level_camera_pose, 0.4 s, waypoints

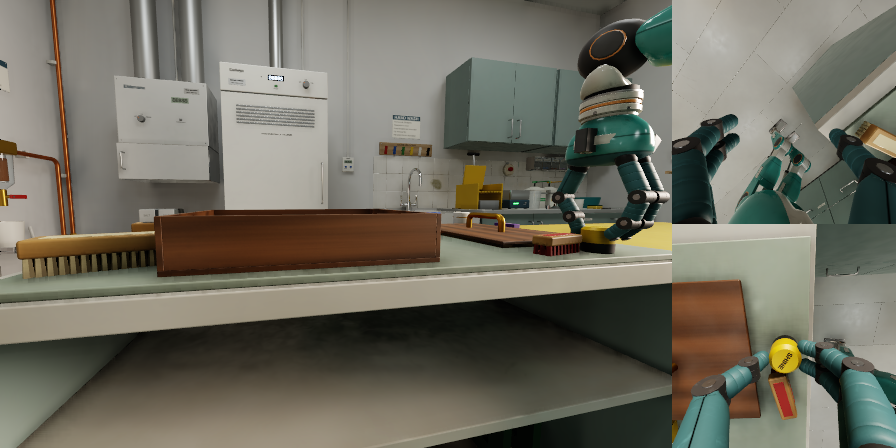R 374 35 364, 0 100 0, 21 0 -98, 30, tips 0 -24 146, 12 23 147, -12 24 147. L -433 -45 143, 0 100 0, 62 0 78, 100, tips 0 59 146, 12 -58 147, -12 -58 147. Base. Camera 941, 0 9 100, 100 0 0
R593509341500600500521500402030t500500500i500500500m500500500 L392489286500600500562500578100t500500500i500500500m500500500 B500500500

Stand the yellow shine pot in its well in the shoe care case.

R593509341500600500521500402013t500512496i500493497m500491497 Lt500499500
